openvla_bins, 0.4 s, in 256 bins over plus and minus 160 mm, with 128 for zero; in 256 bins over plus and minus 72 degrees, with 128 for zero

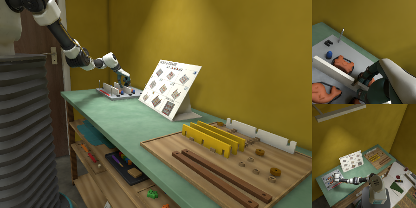R -234 -128 1469, -7 94 35, 83 -14 53, 11, tips 15 33 124, 23 59 126, 7 59 125, -10 43 55, -22 39 56. Base. Camera 1126, 5 -96 -27

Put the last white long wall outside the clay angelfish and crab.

128 122 126 128 128 128 45 128 128 128 128 128 127 128 128 128 128 127 132 128 128 130 128 128 128
